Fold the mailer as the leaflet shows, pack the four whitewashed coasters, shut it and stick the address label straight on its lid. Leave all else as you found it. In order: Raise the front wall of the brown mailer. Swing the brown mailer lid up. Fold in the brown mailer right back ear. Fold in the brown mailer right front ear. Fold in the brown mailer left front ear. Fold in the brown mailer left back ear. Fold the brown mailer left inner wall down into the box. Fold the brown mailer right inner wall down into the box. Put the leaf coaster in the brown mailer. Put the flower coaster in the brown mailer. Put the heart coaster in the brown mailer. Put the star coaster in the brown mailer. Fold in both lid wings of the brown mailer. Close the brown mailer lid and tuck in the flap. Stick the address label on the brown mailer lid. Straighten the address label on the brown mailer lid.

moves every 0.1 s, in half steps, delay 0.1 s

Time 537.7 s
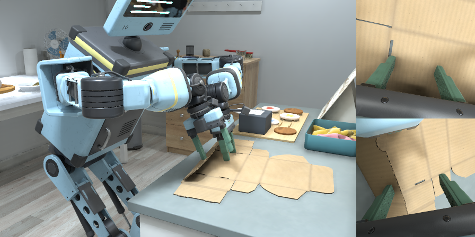C515 R529597500539591485584458464080e455543452 L543611530525596490460500408070e554546608

hold
hold
hold
hold
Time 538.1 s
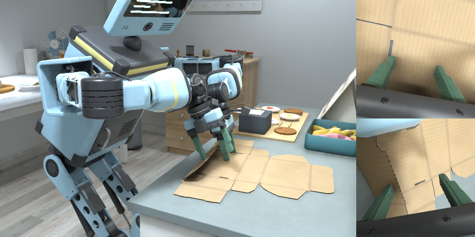C515 R529598500539591485584458464080e455543452 L543611530525596490460500408070e554546608

hold
hold
hold
hold
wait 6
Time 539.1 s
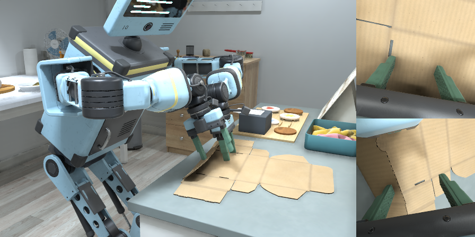C515 R529598500539591485584458464080e455543452 L543611530525596490460500408070e554546608

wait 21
R497500497
R491494501
R483490504
R477486508498502499500
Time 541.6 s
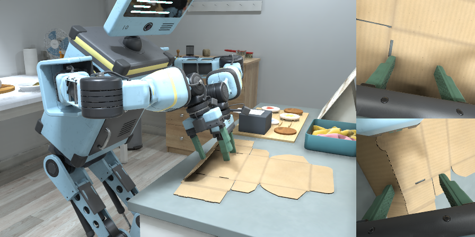C515 R527596500539591484583458464080e454543451 L543611530525596490460500408070e554546608

R474488511
R473492513e493486497
R473496513
R476498512
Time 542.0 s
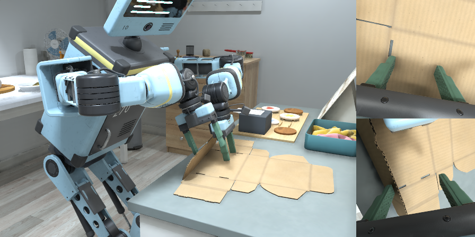C515 R521594503539591483583457464080e452540451 L543611530525596490460500408070e554547608

R479500511
R482504508
R490504505
hold
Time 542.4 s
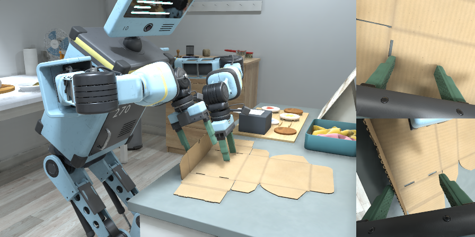C515 R516594505539590483583457464080e451540450 L543611530525596490460500408070e554547608

hold
hold
hold
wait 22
R511494494501498503500
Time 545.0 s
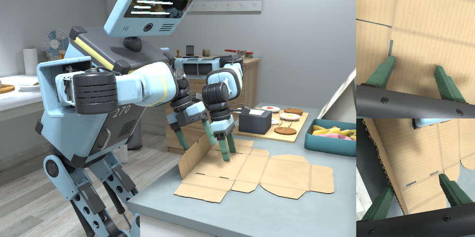C515 R516594505539591483583457464080e451540450 L543611530525596490460500408070e554547608

R520490488
R529494486
R536502486
R536510486
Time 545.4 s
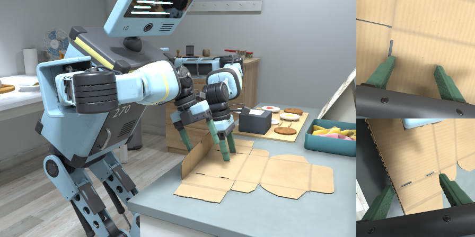C515 R521593503538591484584459464080e452540451 L543611530525596490460500408070e554547608

R533516487
R528520487
R526522489
R523524490
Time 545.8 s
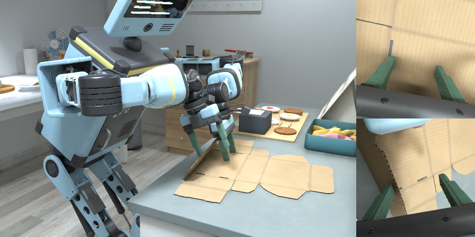C515 R527596500538591484584459464080e455543452 L543611530525596490460500408070e554547608

R518526492
R514528492e504506501
R514532492
R511534494
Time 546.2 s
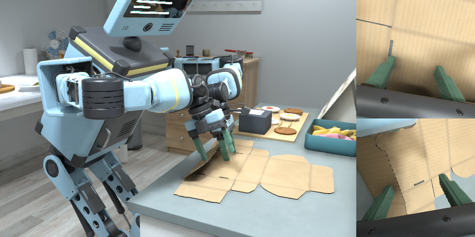C515 R530598499538591485584459465080e456543452 L543611530525596489460500409070e554546608

R510536495
R508534495
hold
R506530496
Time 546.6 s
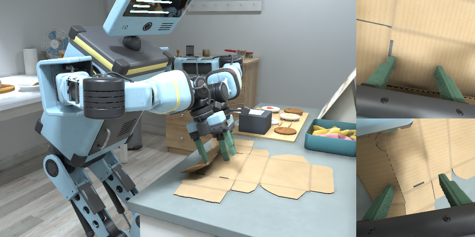C515 R531600499537592485584460464079e456544452 L543611530525596489459500409070e554546608

hold
hold
hold
hold
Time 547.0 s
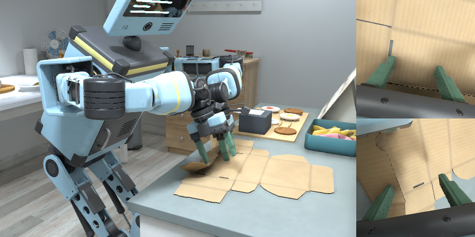C515 R531601499538591485584459464079e456544452 L543611530525596489459500409070e554546608

hold
hold
hold
hold
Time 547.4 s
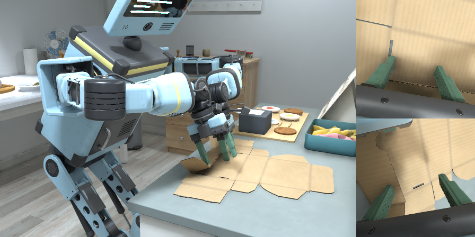C515 R531601498538591484584459464079e456545452 L543611530525596490459500409070e554546608

hold
hold
hold
hold
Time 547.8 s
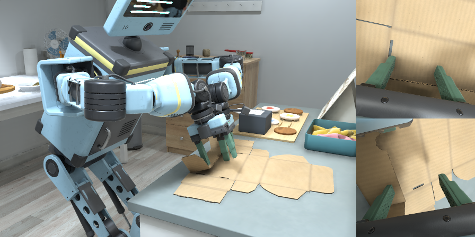C515 R532602498538591484584459464079e456545452 L543611530525596490459500409070e554546608

hold
hold
hold
hold
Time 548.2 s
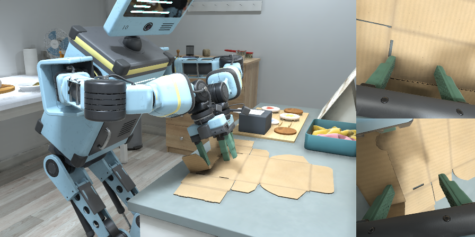C515 R532602498539591484584458464079e456545452 L543611530525596490459500409070e554546608

R488500504500500500500
R480488507
R477482508
R479480509
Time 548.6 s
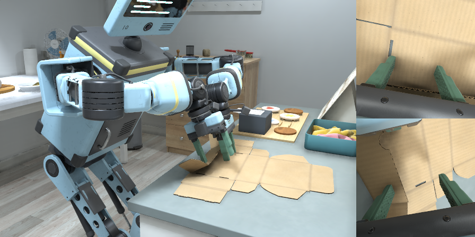C515 R528599500539591484584458464080e455544451 L543611530525596490459500409070e554546608

R479482509
R477486510
R475488510
R474490511
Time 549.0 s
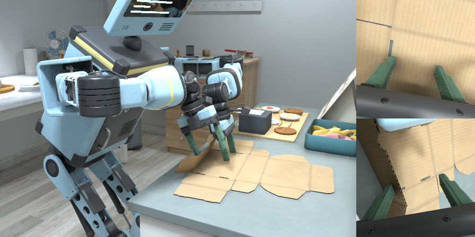C515 R523595502539591484584458465080e453542451 L543611530525596490459500409070e554546608

R472494511
R472496513
R474488511
R477476508e492478499 Le501510503
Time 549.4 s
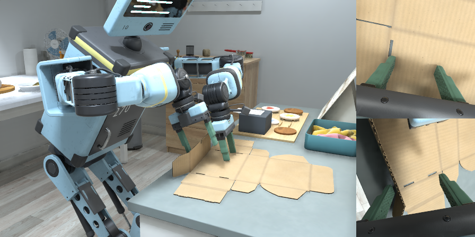C515 R516593505539591484584458464080e451541450 L543611530525596490459500409070e554546608

R485464505500500500500
R495462502
R500476500
hold
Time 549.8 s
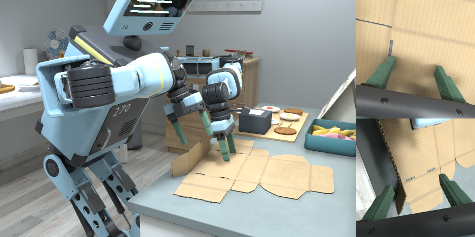C515 R514586506539591484583458464080e449536450 L543611530525596490459500409070e554546608

hold
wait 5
L497524503
L492524503 B503500501
L485524505 B506501501
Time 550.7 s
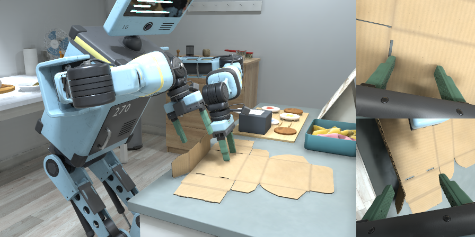C515 R514586506539591484584458465080e450536450 L543611530525596490459501409070e554546608

L481524505 B508501502
R504502500 L476524506 B510501503
L472524506501502503500 B512501503
L469524507 B513502503
